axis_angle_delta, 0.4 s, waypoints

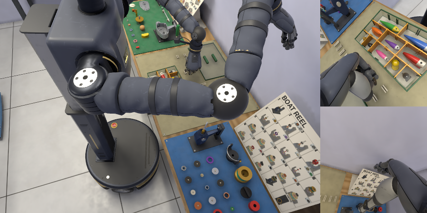R 592 -9 1282, 0 0 -100, 100 0 0, 96, tips 15 -12 123, 21 106 124, 4 106 125, -13 107 122, -28 104 102. L 402 251 843, -13 33 -94, -8 94 34, 0, tips 21 -44 80, 17 -48 125, 6 -43 75, -10 -40 67, -22 -39 60. Base. Camera 229 -564 1764, 2 53 -85, 100 0 3

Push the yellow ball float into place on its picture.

right position: 0.0 0.0 0.0; thumb: 0.0 0.0 0.0
left position: -2.7 -0.9 -0.4; rotation: -0.57 -0.26 0.78 22.1; thumb: 0.0 0.0 0.0; index: 0.0 0.0 0.0; middle: 0.0 0.0 0.0; ring: 0.0 0.0 0.0; little: 0.0 0.0 0.0
base: 0.0 0.0 0.0
